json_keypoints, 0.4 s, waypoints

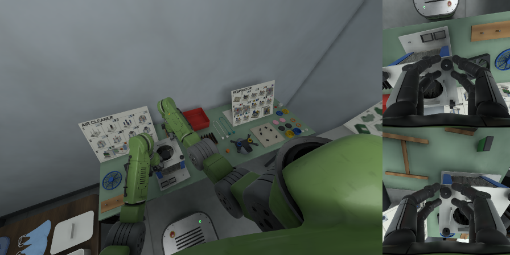R 605 -86 182, -1 0 -100, -99 -17 1, 20, tips 19 -18 147, 18 18 146, -18 18 146, -18 -18 146. L 433 63 182, 1 0 -100, 13 99 0, 20, tips 19 18 147, 18 -18 147, -18 -18 147, -18 18 147. Base. Head -21 52. Camera 105 -26 888, 58 -22 -79, -35 -94 0
{"right": {"points": [606.0, -86.1, 301.9, 625.1, -82.9, 181.8, 585.7, -89.6, 182.1], "thumb": [18.7, -17.8, 146.6], "index": [18.4, 18.1, 146.2], "middle": [-18.4, 18.0, 146.4], "ring": [-18.4, -17.8, 146.4]}, "left": {"points": [431.9, 62.5, 302.0, 435.2, 82.5, 182.0, 429.9, 42.8, 181.9], "thumb": [18.7, 18.2, 146.9], "index": [18.4, -17.9, 146.6], "middle": [-18.4, -17.6, 146.7], "ring": [-18.4, 17.7, 146.6]}, "base": [0.0, 0.0, 0.000], "head": [-0.360, 0.901]}

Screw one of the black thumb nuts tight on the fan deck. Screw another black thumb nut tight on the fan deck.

{"right": {"points": [606.0, -86.7, 298.7, 614.5, -69.0, 178.6, 596.6, -104.7, 178.7], "thumb": [18.7, -17.2, 146.2], "index": [18.4, 18.5, 146.4], "middle": [-18.4, 18.3, 146.5], "ring": [-18.4, -18.0, 146.4]}, "left": {"points": [432.2, 62.1, 298.4, 418.1, 76.5, 178.5, 447.1, 48.8, 178.4], "thumb": [18.4, 17.4, 146.9], "index": [18.4, -17.4, 147.0], "middle": [-18.4, -17.3, 146.7], "ring": [-18.4, 17.0, 146.7]}, "base": [-0.4, 0.0, 0.000], "head": [-0.359, 0.901]}
